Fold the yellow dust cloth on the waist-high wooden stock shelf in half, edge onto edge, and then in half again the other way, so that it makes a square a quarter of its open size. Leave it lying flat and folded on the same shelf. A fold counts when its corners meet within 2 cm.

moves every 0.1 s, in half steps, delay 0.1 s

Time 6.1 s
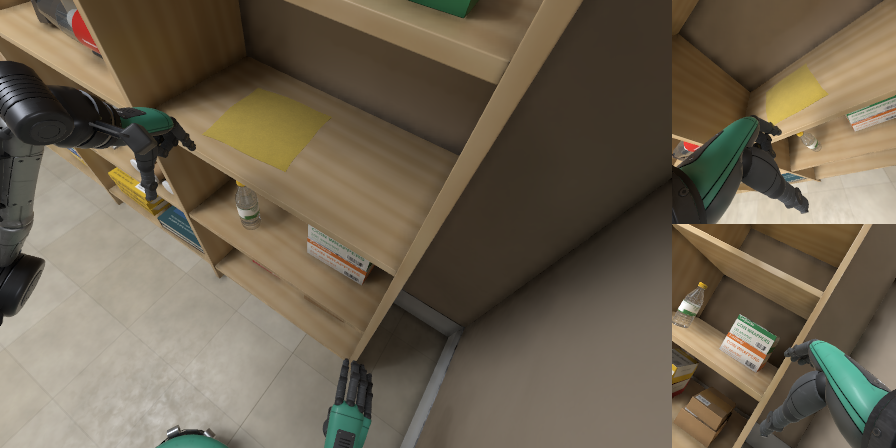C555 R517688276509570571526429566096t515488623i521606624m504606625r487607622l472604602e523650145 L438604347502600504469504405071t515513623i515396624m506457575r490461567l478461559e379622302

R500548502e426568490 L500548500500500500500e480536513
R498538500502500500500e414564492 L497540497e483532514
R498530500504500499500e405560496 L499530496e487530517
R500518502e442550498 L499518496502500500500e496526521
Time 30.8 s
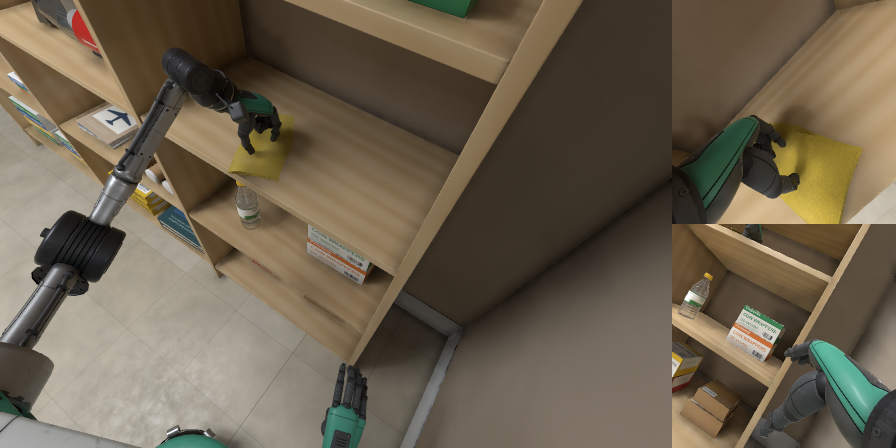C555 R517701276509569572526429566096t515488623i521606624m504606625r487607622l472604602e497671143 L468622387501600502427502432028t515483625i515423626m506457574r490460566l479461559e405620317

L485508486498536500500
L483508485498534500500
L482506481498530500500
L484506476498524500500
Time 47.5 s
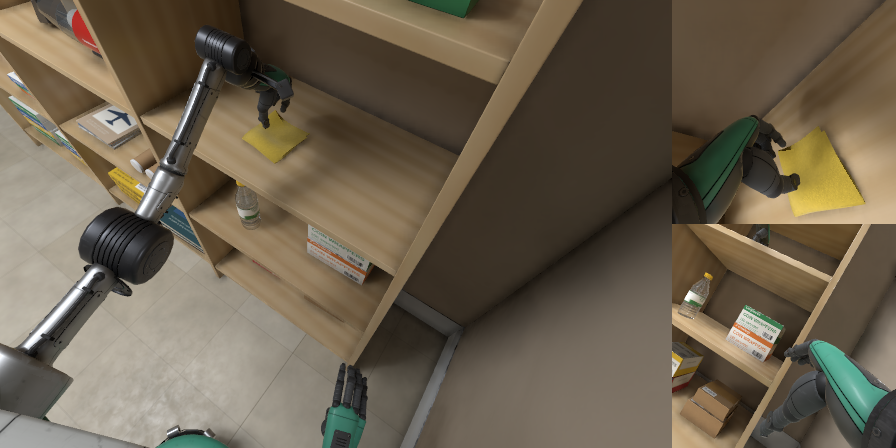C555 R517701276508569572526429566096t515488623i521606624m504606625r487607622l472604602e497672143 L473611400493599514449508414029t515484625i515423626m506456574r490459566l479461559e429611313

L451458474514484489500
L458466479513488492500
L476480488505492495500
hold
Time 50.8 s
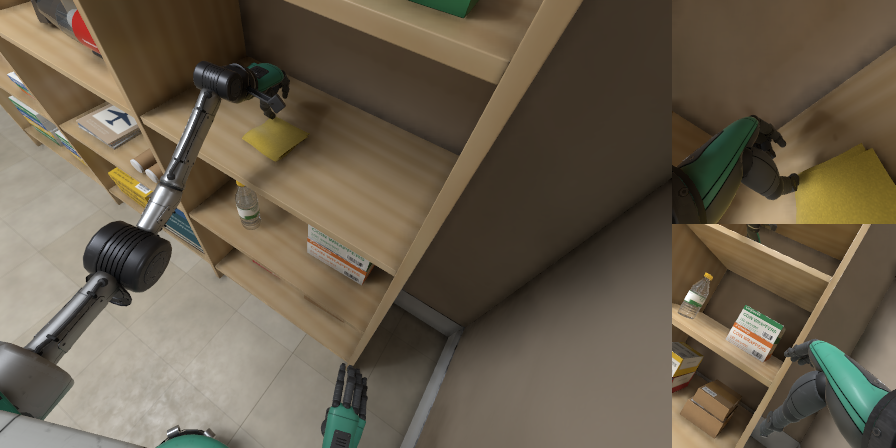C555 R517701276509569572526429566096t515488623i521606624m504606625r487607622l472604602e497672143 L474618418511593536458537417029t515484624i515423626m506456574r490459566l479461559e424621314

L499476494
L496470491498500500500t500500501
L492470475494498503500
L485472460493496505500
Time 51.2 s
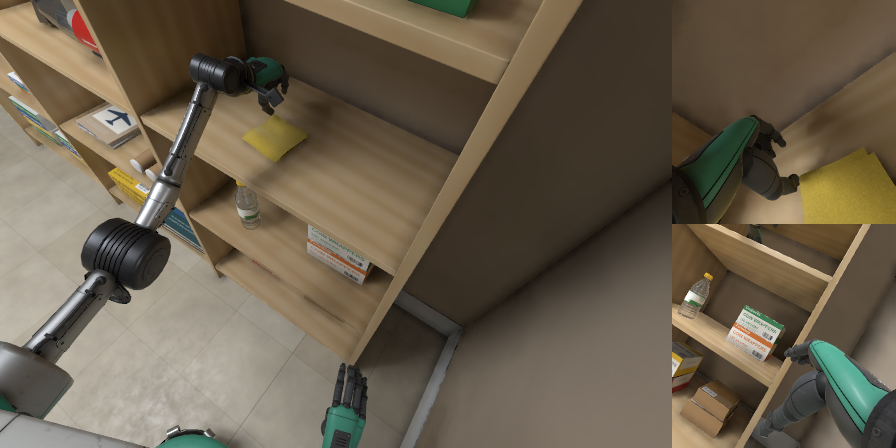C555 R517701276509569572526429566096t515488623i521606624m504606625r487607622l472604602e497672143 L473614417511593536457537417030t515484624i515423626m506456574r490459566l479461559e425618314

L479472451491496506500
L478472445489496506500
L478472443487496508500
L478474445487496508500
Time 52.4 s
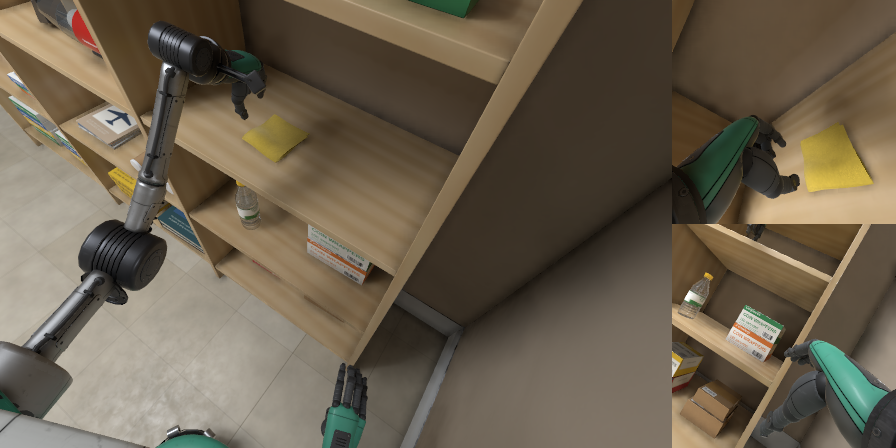C555 R517701276509569572526429566096t515488623i521606624m504606625r487607622l472604602e497672143 L464602396499597523460521411030t515484625i515423626m506456574r490459566l479461559e422621314

L465494441513500494500i500489500
L459494428515500493500
L453496421515500495500
L451496419517500495500t501501500
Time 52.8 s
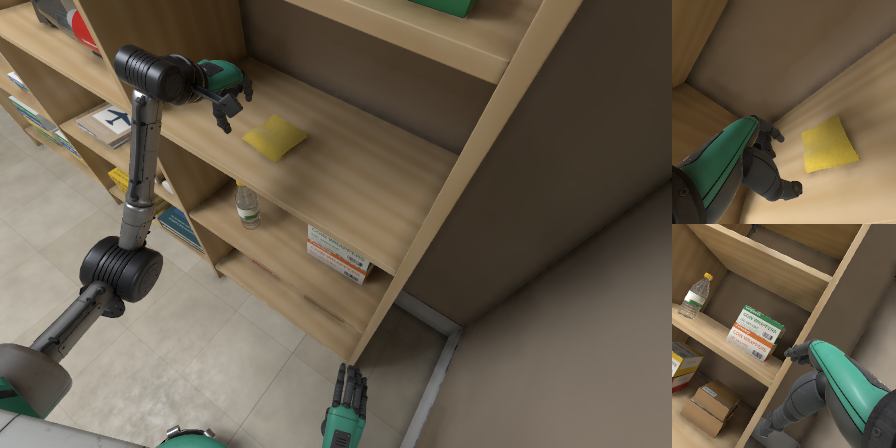C555 R517701276508569572526429566096t515488623i521606624m504606625r487607622l472604602e497672143 L457601384503595532461531413045t514494625i515411626m506456574r490459566l479461559e416633313

L451498419517500493500
L451500419517500493500
L452500421517500493500
L454500425515500493500
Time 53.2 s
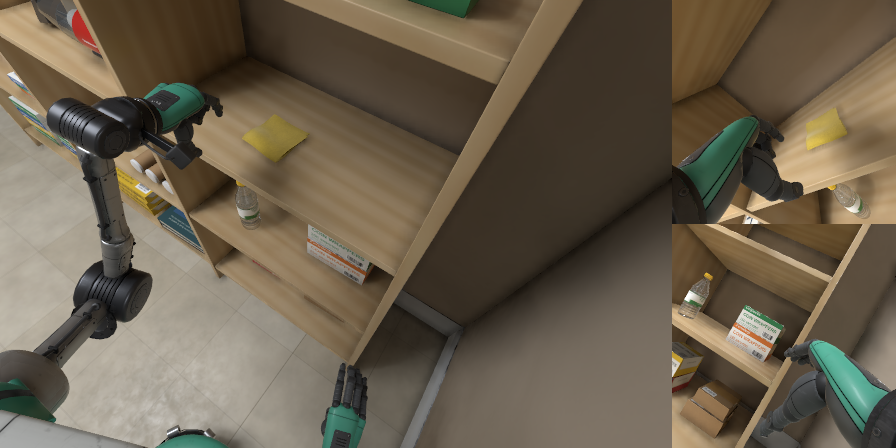C555 R517701276508569572526429566096t515488623i521606624m504606625r487607622l472604602e497672143 L446601368509589545463545419047t515495625i515411626m506456574r490459566l479461559e408647308

L463500438513500496500
L471500452509498496500
L483500473
L494500491500500500500
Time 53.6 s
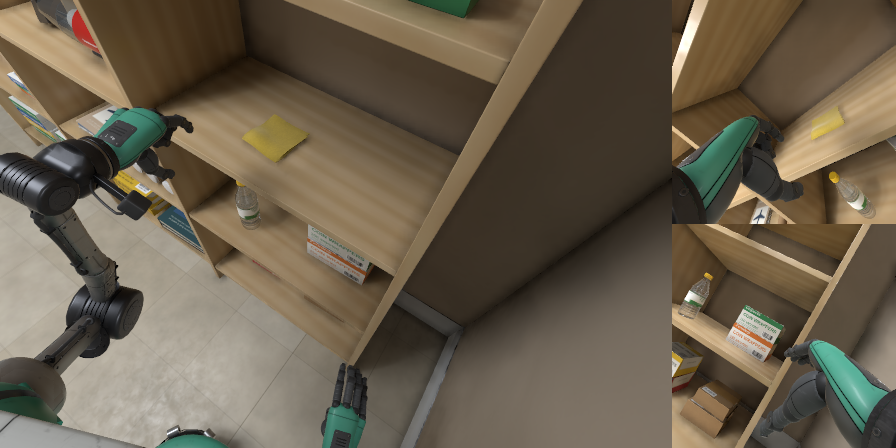C555 R517701276508569572526429566096t515488623i521606624m504606625r487607622l472604602e497672143 L438601355513583555466555424047t515495625i515411626m506456574r490459566l479461559e403655303

hold
hold
hold
hold
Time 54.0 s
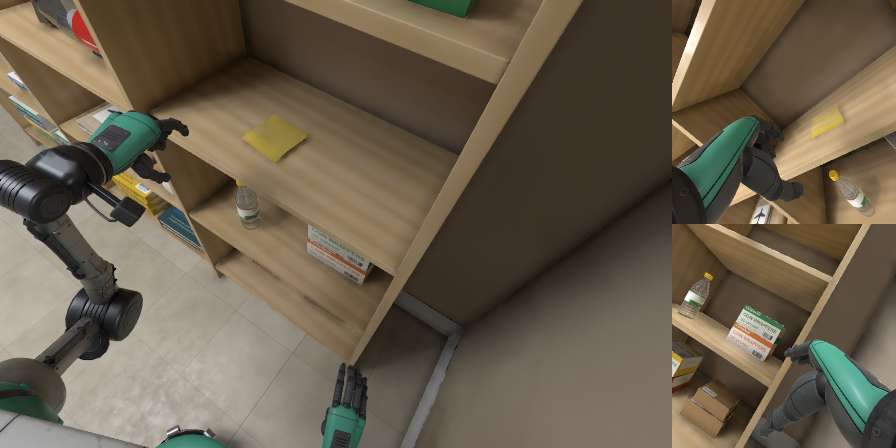C555 R517701276509569572526429566096t515488623i521606624m504606625r487607622l472604602e497672143 L437601354513583555466555424047t515495625i515411626m506456574r490459566l479461559e403655302

hold
hold
hold
hold
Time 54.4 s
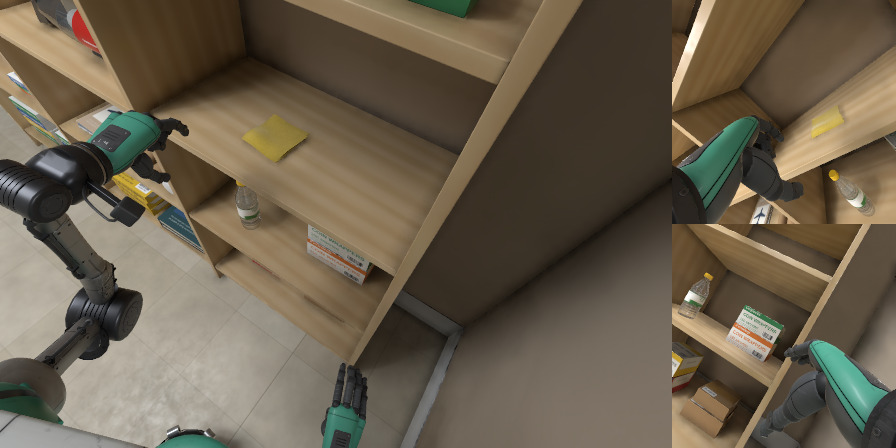C555 R517701276509569572526429566096t515488623i521606624m504606625r487607622l472604602e497672143 L437601354513583554466555424047t515495625i515411626m506456574r490459566l479461559e403655302

done
